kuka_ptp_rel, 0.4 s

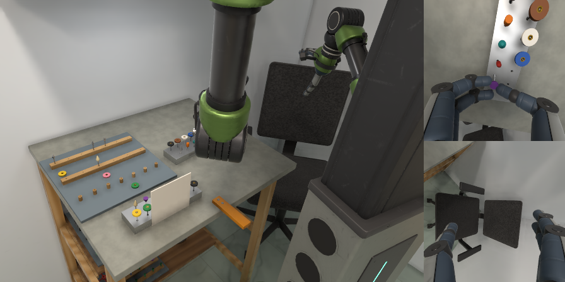R joints 15 -16 141 3 -115 4, 430 -311 260, 73 -20 -65, 61 -23 76, 126, tips 0 -75 146, 12 74 147, -12 74 147. L joints -34 2 92 -35 -74 -117, 474 30 55, 0 0 -100, 91 42 0, 3, tips 0 11 130, 12 -12 132, -12 -7 130. Torso joints 784. Base. Camera -324 471 629, 72 -42 -55, -45 -89 9

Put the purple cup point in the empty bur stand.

L: GRIP(0.4)
